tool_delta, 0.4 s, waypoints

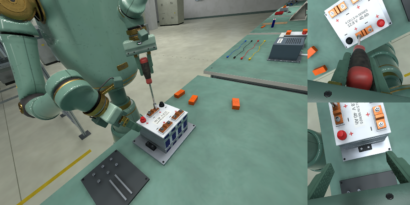R -137 304 346, 34 86 37, 73 0 -68, 94. L -59 199 512, 6 100 -5, -99 5 -9, 29. Base. Camera 504, -9 57 82, 99 15 0

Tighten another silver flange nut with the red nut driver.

R500500500 L500499496499500492490
